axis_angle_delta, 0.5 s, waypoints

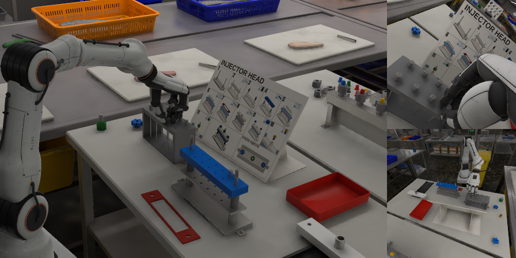R 680 141 991, 7 -1 -100, 98 -17 7, 4, tips 21 49 177, 34 73 178, 9 75 178, -14 57 94, -31 56 84. Base. Camera -425 -1088 1811, 62 63 -46, 72 -69 4

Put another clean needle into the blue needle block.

position: 0.0 0.0 0.0; gripper: 0.0; thumb: 0.1 0.8 -0.2; index: -0.1 -0.1 -0.1; middle: 0.0 0.1 -0.1; ring: 0.0 0.0 -0.7; little: 0.1 0.2 -0.6
base: 0.0 0.0 0.0
